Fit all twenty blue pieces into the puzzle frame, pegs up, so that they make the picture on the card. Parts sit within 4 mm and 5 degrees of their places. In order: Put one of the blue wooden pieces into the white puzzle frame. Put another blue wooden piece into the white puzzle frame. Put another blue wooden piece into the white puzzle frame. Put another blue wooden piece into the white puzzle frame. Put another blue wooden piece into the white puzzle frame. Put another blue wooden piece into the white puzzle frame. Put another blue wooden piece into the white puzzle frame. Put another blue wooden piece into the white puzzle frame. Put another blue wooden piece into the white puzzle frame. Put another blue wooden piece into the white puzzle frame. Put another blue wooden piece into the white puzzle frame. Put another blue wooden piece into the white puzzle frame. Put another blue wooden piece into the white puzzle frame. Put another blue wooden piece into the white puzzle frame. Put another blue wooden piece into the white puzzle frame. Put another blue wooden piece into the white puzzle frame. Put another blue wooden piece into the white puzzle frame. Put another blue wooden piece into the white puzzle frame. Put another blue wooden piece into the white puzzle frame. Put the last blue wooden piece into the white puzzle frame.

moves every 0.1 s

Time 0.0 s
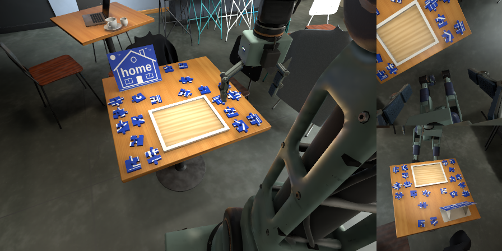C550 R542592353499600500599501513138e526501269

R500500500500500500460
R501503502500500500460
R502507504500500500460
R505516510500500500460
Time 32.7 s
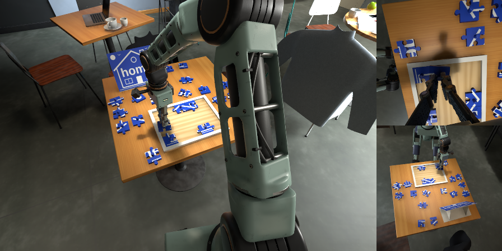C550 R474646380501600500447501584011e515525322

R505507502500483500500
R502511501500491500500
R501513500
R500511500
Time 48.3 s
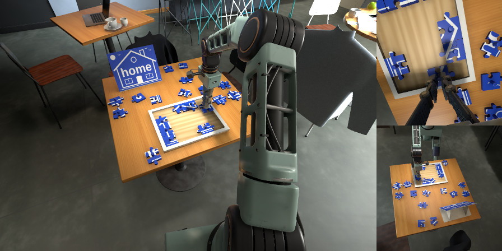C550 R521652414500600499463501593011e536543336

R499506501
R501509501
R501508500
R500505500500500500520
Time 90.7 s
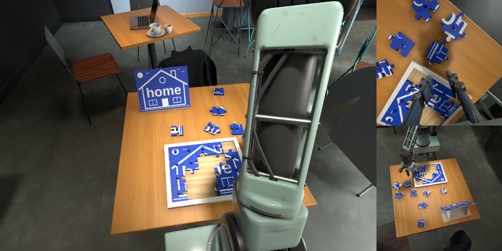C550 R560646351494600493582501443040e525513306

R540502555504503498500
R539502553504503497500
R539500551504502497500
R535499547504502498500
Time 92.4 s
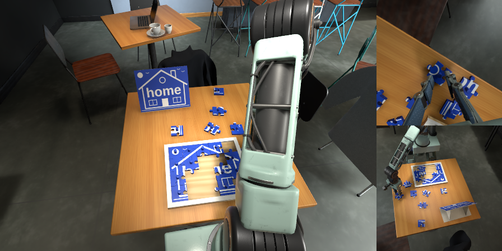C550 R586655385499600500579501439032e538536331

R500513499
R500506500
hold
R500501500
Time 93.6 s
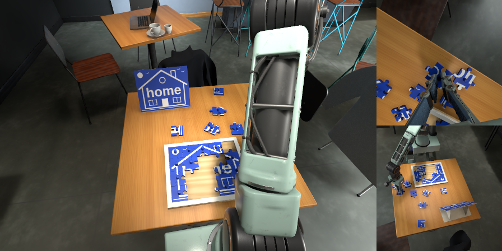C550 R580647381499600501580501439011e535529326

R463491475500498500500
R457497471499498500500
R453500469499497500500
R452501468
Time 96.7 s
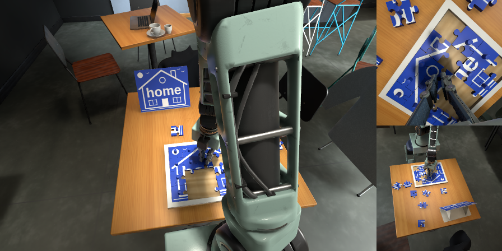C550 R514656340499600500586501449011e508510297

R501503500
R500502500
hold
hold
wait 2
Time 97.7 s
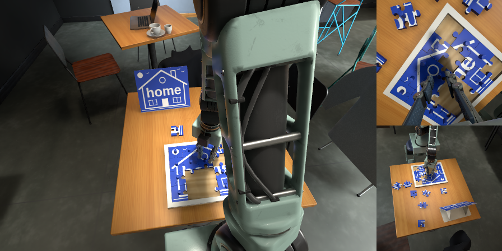C550 R514651341499600500586501449037e509508292

R506482522500501500500
R510490534
R512497545500502500500
R514500553500503500500
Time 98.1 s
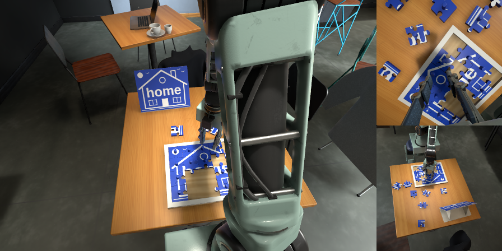C550 R518645354499600500585501447040e509510297

R515501556500503500500
R516501557500503500500
R517501557501503500500e497525537
R517501555501503500500
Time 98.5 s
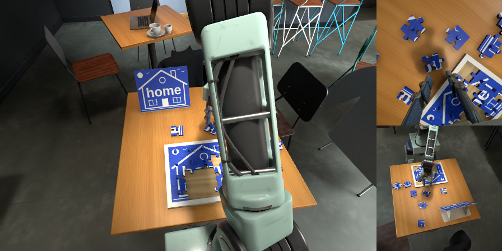C550 R526646379499600499583500444040e508520314

R517501556501503500500
R517501557501503500500
R515500552
R513499543502502500500
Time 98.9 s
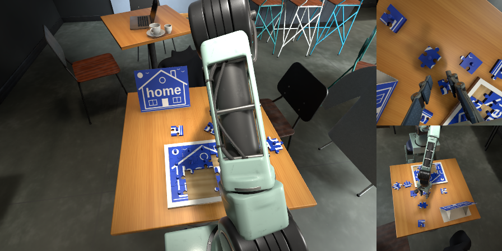C550 R534646402499600499580500440040e511534330

R509502532
R505506521
R502505510501501500500
R501501503
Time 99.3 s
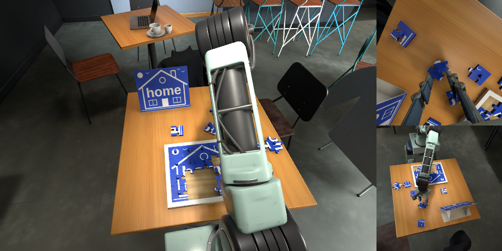C550 R537648412499600500579501439040e514542336

hold
hold
R500512501500500499496
R500524501500500499492
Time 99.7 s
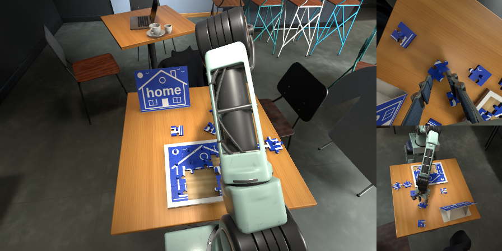C550 R537649413499600500579501439038e514543337

R499527501
R499522500501500500468
R499513501
R500506501
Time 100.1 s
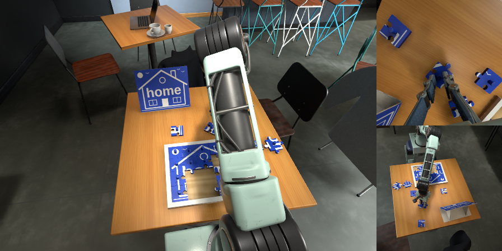C550 R536659413500600500579501439015e514547339

hold
hold
R501493500
R501484500
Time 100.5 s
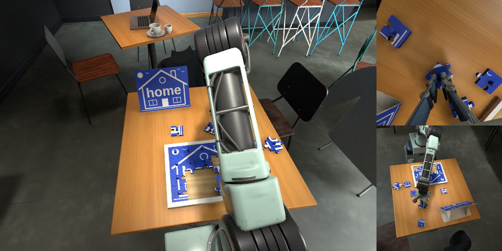C550 R537658413500600501579501439011e514546339

R500476496500499500500
R499474489
R497478478499499500500
R496484467499498500500
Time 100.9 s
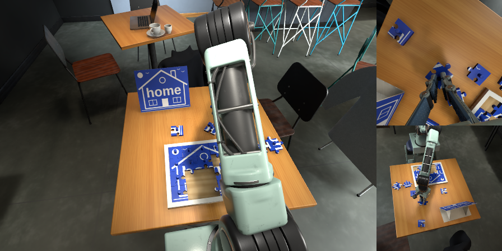C550 R536648408500600501580501440011e513538333

R496492455499497500500
R495497448500496500500e493468469
R495500445499496500500
R494500444499496500500
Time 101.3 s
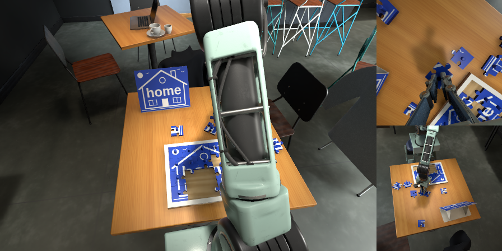C550 R533646387500600502583501444011e511524319

R495499443499496500500
R495499443499496500500
R496500443498497500500
R496502444498496500500
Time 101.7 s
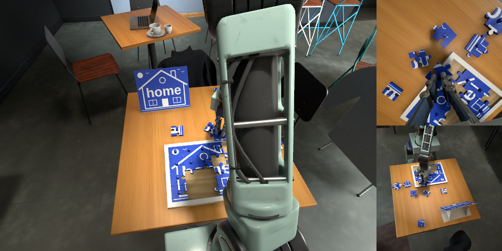C550 R531646362499600501586501449011e512512303

R495502450499496500500
R496502457499497500500
R497504469
R498507481499499500500
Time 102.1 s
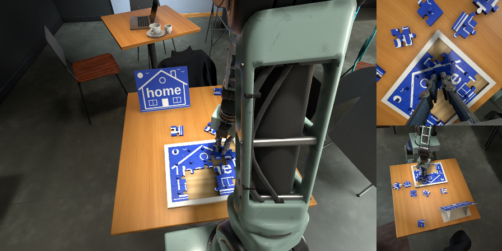C550 R529647343499600501588501453011e515507292

R498511491
R499513498
R500512500
R500508500
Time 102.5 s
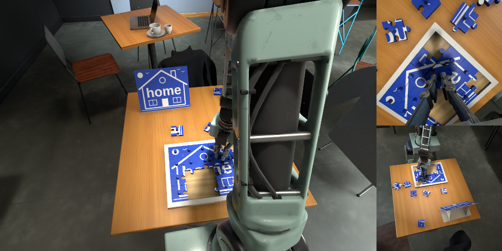C550 R528652341499600500588501453011e514508295

R500504500
hold
hold
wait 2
R499501501
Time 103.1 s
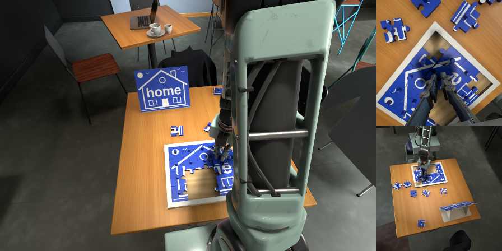C550 R528653341499600500588501453011e514509296

R499504501
R500508501500499500500
R500508500
R500506500500500500520
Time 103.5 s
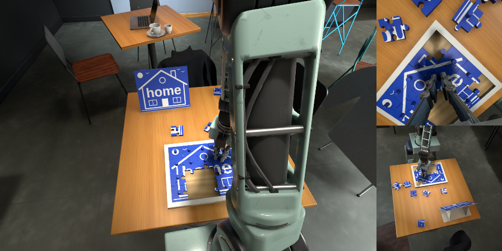C550 R528656341499600500589501454011e514510299

R500503500
R500503500
R500502500
hold
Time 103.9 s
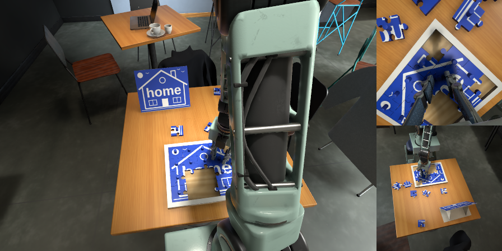C550 R528657341499600500589501454031e514511301

hold
R500492500
R500484501500500500509
R503477504
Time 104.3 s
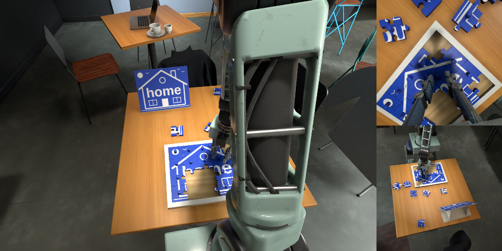C550 R528653342499600500589501454033e514509297

R507476509500501500500
R513483520500502500500
R519492529499503500500
R524498539499505500500
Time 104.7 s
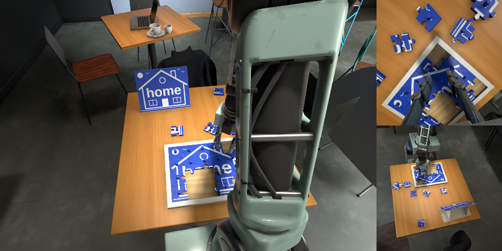C550 R533646349499600500587501451040e516509296

R528499546500506500500e499518534
R530499550501506500500e500521537
R531499550501506500500e504521536
R528500543501506500500e508520531
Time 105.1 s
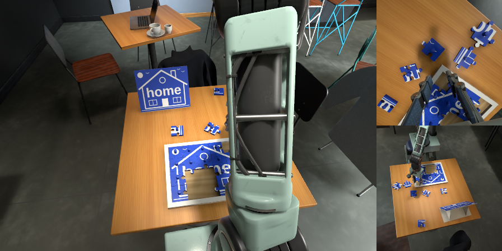C550 R547645370499600500582501443040e517517312

R523501536501505499500
R516503527501503499500
R510505518501502500500
R504504508
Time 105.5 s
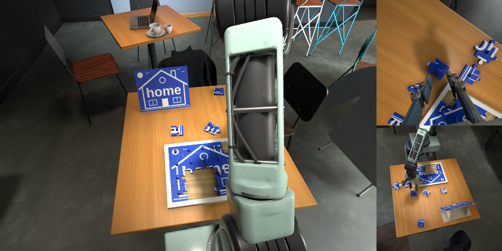C550 R554647382499600500579501439040e520524321

R501502502
hold
R500500500
R499501500500500500496
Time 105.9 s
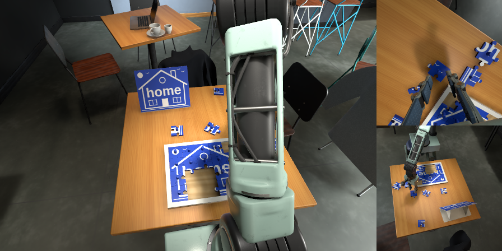C550 R555647382499600501579501439040e520525322

R499512500
R499523499500500499493
R500526499
R500522499500500500468
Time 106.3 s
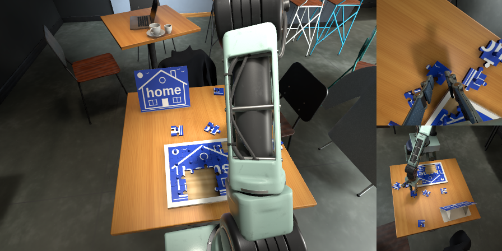C550 R554655382500600500579500439032e520528325

R500513500
R499506501
hold
hold
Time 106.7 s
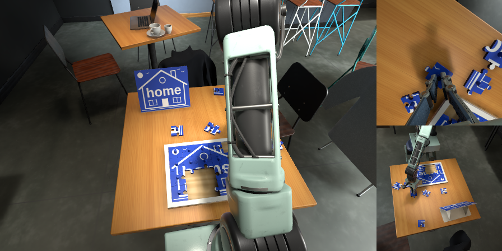C550 R554658382499600500579501439011e521530327

R500494500
R500486500500499500500
R499478498500496500500
R497475496500492500500
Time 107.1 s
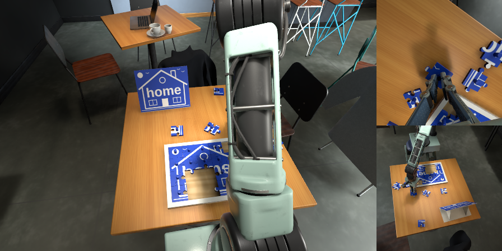C550 R554653382499600500581501441011e520527324

R495478491500483500500
R493484486500474500500
R491492481500465500500
R490497477499458500500
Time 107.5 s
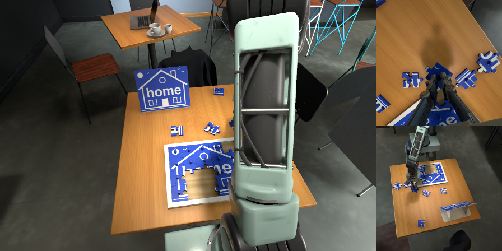C550 R551646376499600501597501474011e522519316

R488499475499455500500
R487499475499455500500
R487499476500455500500
R488500477500456500500
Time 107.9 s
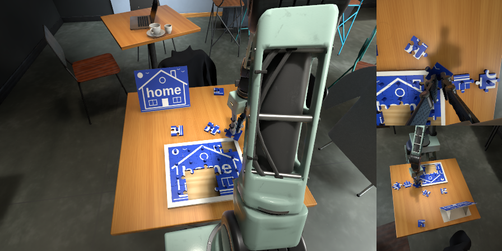C550 R546646366500600500591500541011e525513307

R490500479499460500500
R491501482499467500500
R493504486499475500500
R496508491500483500500
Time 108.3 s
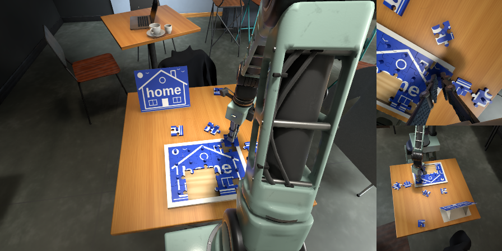C550 R542646358500600499560500580011e527511302

R497511496500492501500
R499513499
R500511500
R500508501500500500500
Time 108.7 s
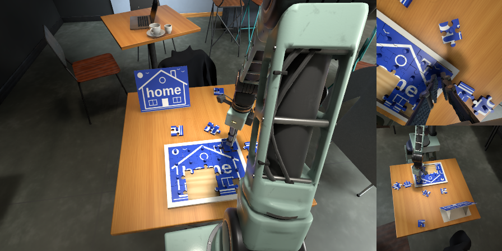C550 R541651357499600499554501584011e528512305

hold
hold
hold
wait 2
R500501499
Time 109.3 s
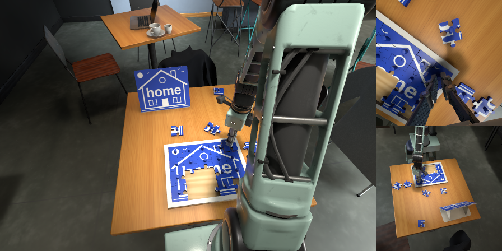C550 R541652357499600499554501584011e529513305

R500502499
R500506499
R500509499
R500508500e497504506
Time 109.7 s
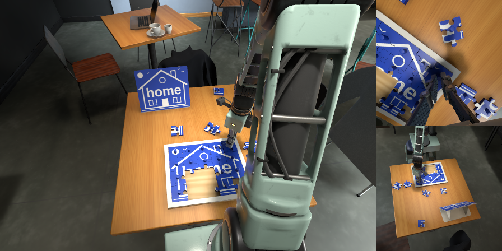C550 R541655357499600499554501584011e529514307

R500505500500499500520
R500504500
R500504500
hold
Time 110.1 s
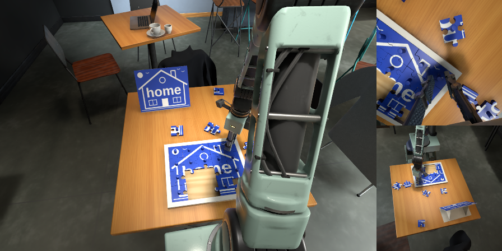C550 R541657357499600499553501585031e528515309

hold
hold
R500492500
R501484500500500500509
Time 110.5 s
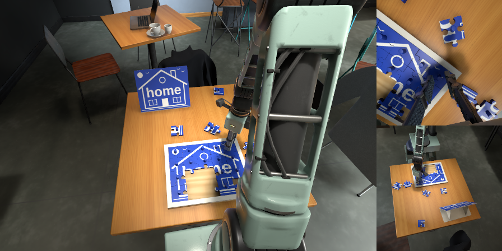C550 R541654357499600499553501585031e528514308

R500478505500499499500
R500476512499496499500
R500482525498491497500
R500490538498486496500
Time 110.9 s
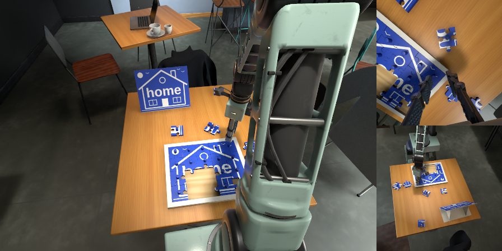C550 R541646365503600498545501590040e527512305

R499497552498481494500
R500500559498478493500
R499501564499477492500
R499501563499477491500
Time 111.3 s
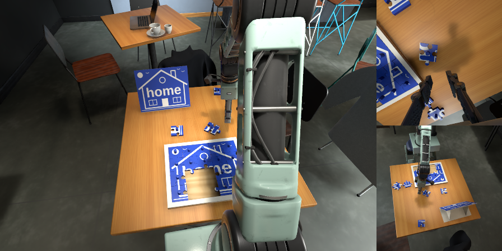C550 R542645390514599497514501599040e524523320

R499500563501476491500
R499501564502476492500
R499501562502477492500
R498501563503477492500e491537526
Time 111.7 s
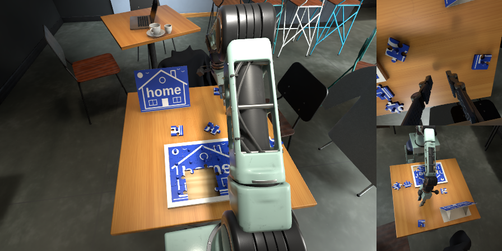C550 R542645418526597504479502598040e522538334

R498501563504476492500
R500501561505477493500
R500501554505479494500
R501501544505482495500
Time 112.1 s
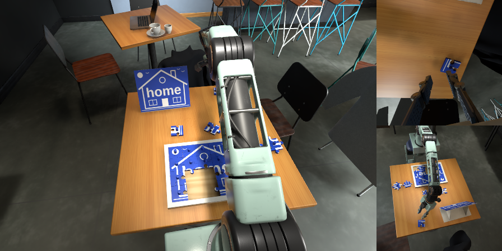C550 R542646442532593517449502586040e521556344

R500502533505487496500
R501502524504491497500
R500502513502495499500
hold
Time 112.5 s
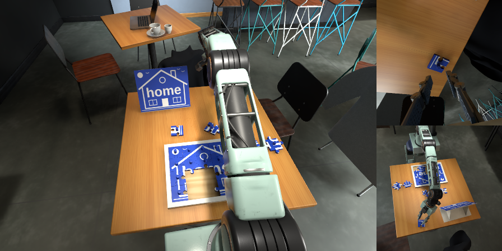C550 R542647450533592524440501580040e521565347

hold
hold
R500512501501500500496
R499523501500500500492
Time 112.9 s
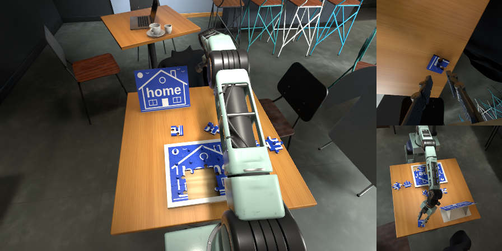C550 R542650451532591524440500580037e521565347

R499526500
R499520500501500500468
R499513500
R499506501
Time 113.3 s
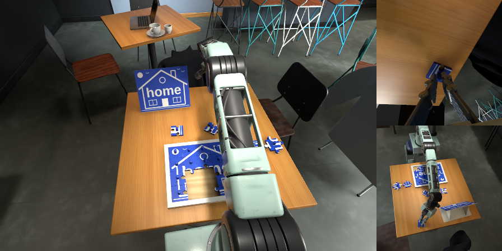C550 R542657451533591525440500580012e521569348

hold
hold
R500492499
R499483499
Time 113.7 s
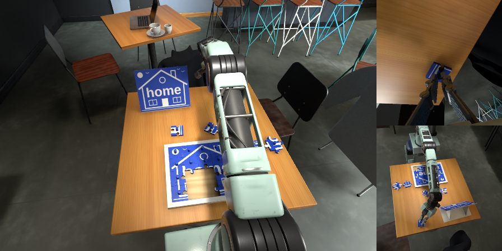C550 R541655451533591525440500580011e521569348

R499473501
R500471501
R501474501
R500481500
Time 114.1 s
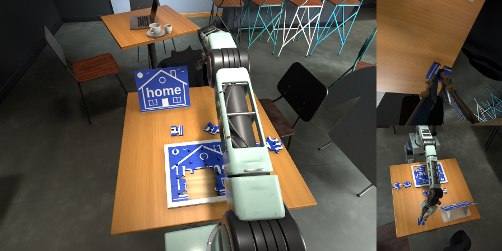C550 R541644451532591525440500580011e521564347

R500490500
hold
hold
hold
hold
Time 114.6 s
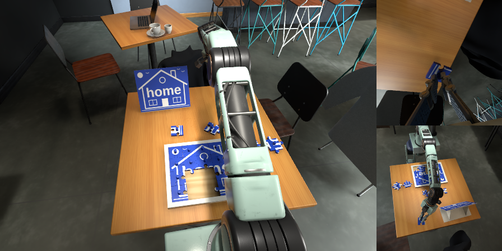C550 R541642451532591525440500580011e521563347

B499498500
B500494500
R500500500 B500490500
B500486500
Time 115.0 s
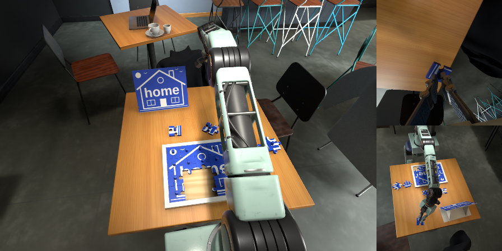C550 R541642451533591525440500580011e521563346

B500482500
B500478500
B500475500
B501472500
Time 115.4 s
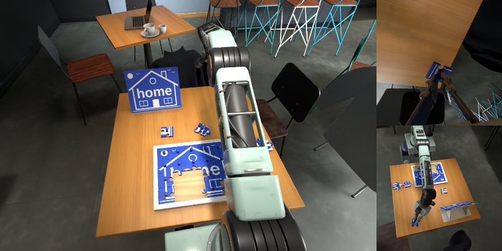C550 R541642451533591525440500580011e520563346

B501469499
B500466499
B500465500
B500464500
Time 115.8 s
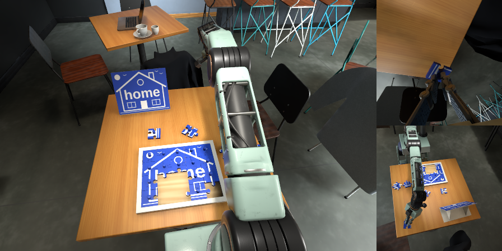C550 R541642451532591525440500580011e519563346

B501463500
B501463500
B501462500
B500462500
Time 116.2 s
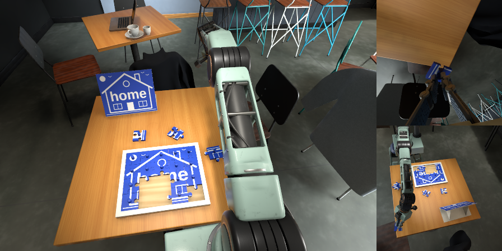C550 R541642451532591525440500580011e519563346

B500463500
B500463500
B500466499
B500469499
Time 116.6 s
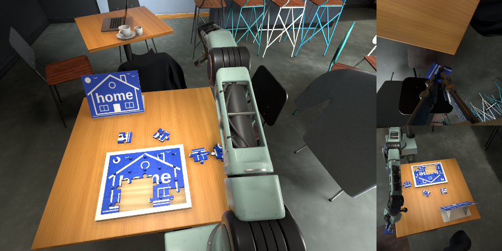C550 R541642451532591525440500580011e519563346

B501471500
B501473500
B500477500
B500481500
